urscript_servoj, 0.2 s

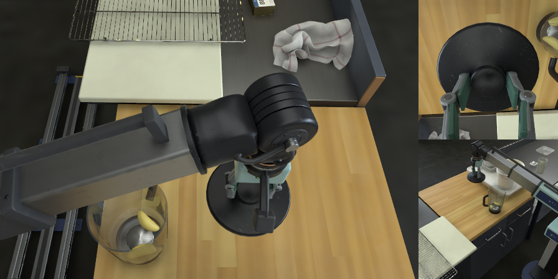R joints 78 105 178 179 0 -104 104, 213 -775 237, 0 0 -100, 3 100 0, 50. Torso joints 680. Base. Camera -13 -676 792, 50 -5 -86, -2 -100 5
servoj([1.3646, 1.8244, 0.178, 0.179, 0.0032, -1.8209, 1.8079])
rq_move(121)
set_torso([0.680])
set_base([0.000, 0.000, 0.0000])

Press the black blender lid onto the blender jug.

servoj([1.3566, 1.8756, 0.149, 0.150, 0.0038, -1.8771, 1.8166])
rq_move(148)
